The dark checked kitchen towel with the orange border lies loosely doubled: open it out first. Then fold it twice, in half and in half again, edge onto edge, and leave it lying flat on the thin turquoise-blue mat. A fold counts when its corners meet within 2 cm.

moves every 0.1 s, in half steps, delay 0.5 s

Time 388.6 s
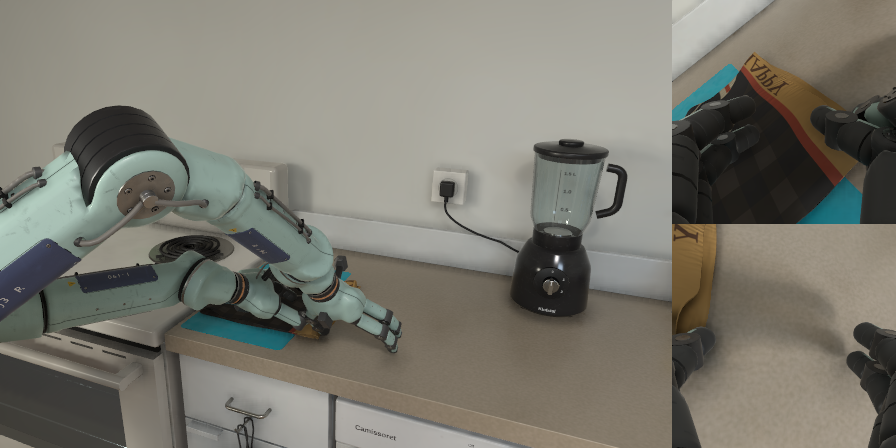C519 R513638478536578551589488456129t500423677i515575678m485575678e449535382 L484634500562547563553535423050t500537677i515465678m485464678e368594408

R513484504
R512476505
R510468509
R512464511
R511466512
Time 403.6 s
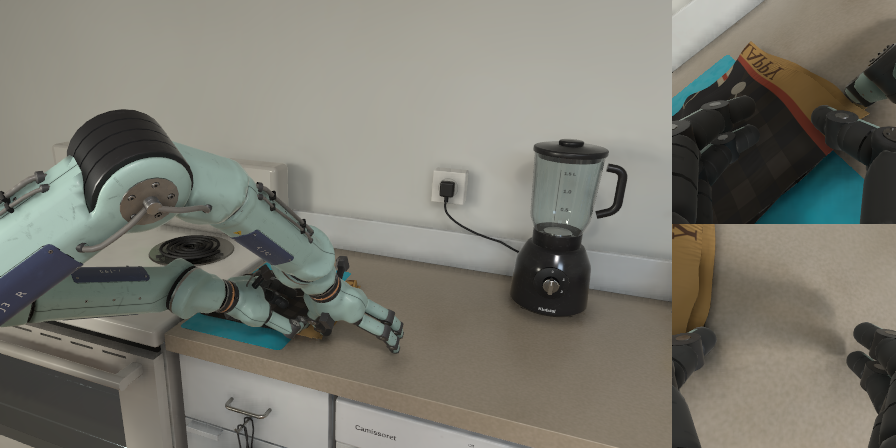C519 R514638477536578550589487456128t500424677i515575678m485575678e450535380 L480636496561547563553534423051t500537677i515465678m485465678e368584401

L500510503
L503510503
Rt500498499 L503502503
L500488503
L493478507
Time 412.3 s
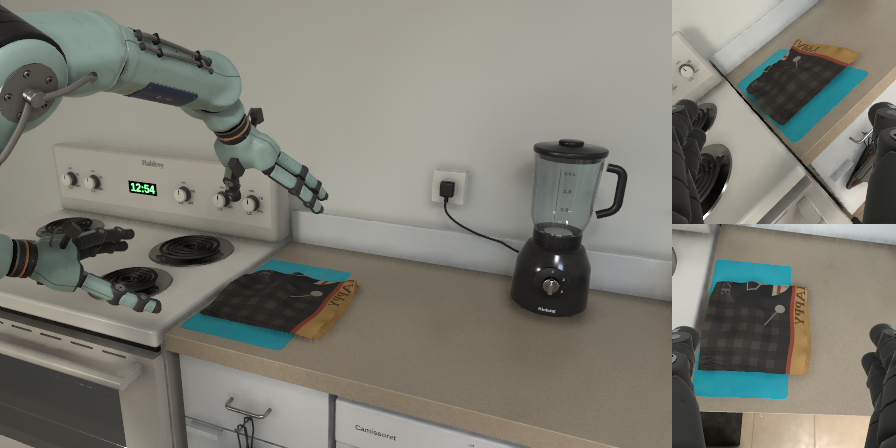C519 R472573492528577557592494462152t500408677i515591678m485591678e425510371 L410603472567538564553538424152t500592677i515409678m485409678e320507396

hold
hold
hold
hold
hold
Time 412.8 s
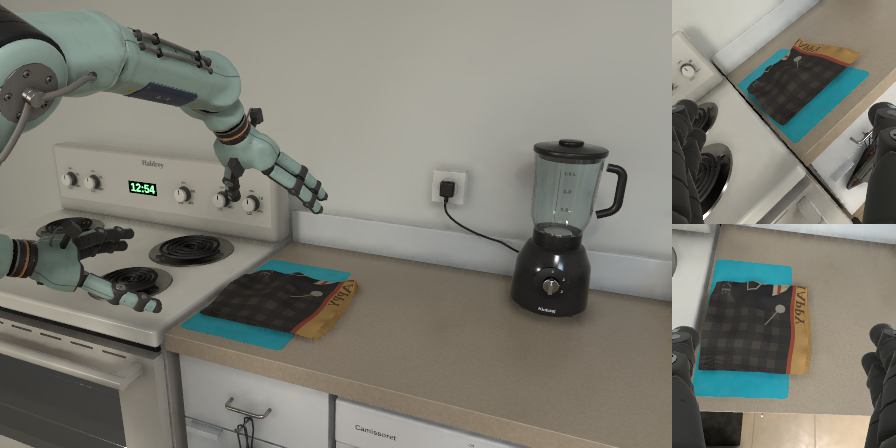C519 R472573492528577557592494462152t500408677i515591678m485591678e425510371 L410603471566538565553538424152t500592677i515409678m485409678e320507395

hold
hold
hold
hold
hold
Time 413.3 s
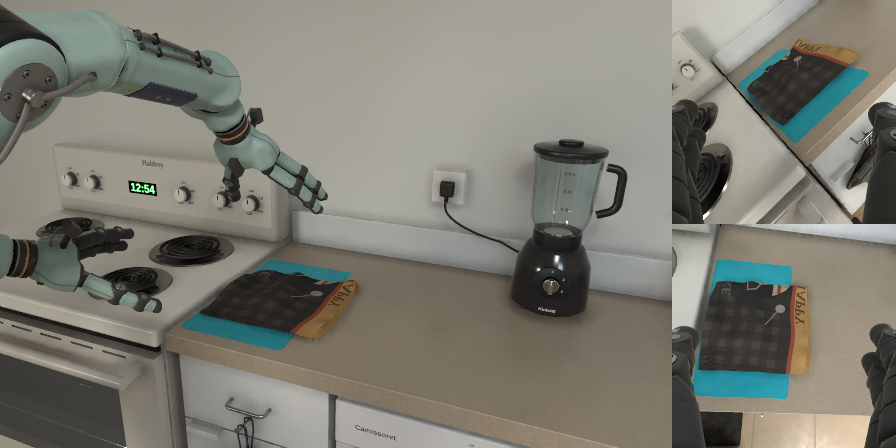C519 R472573492528577557592494462152t500408677i515591678m485591678e425510371 L410603471566538565553538424152t500592677i515409678m485409678e320507395

done
